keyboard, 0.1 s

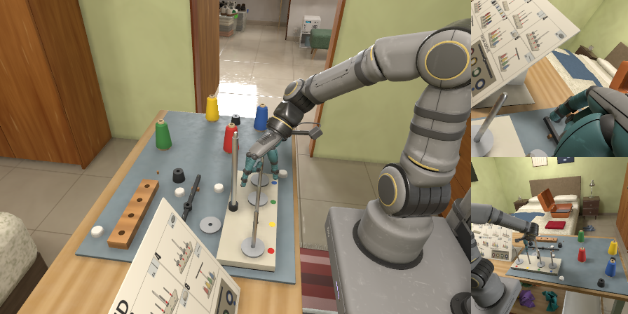R 69 477 563, -2 97 -23, -88 -12 -45, 55, tips 13 -8 104, 12 83 105, 5 37 62. Base. Camera 662, 2 59 81, 100 -3 0

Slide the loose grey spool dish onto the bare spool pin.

> a3 r16 s2 q1 l1 x4 thumb 0 3 1 index 0 0 1
